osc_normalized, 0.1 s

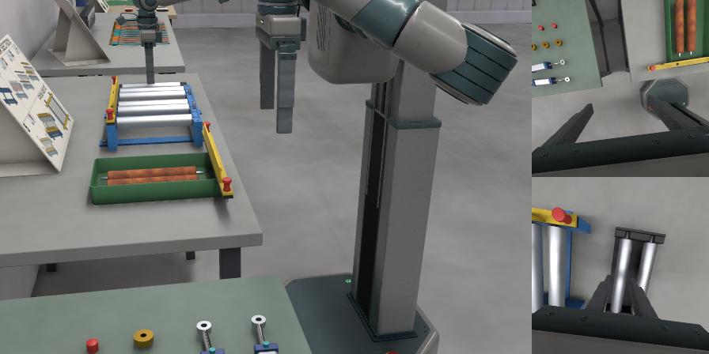R 548 -536 77, 0 0 -100, 0 -100 0, 41. L 347 519 258, 0 0 -100, 0 -100 0, 128. Base. Camera 551 1462 544, -18 -90 -39, -98 19 1

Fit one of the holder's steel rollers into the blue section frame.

[-0.001, -0.004, -0.068, 0.000, 0.000, 0.000, 0.35, 0.000, 0.000, 0.000, 0.000, 0.000, 0.000, -1.00, 0.000, 0.000, 0.000]
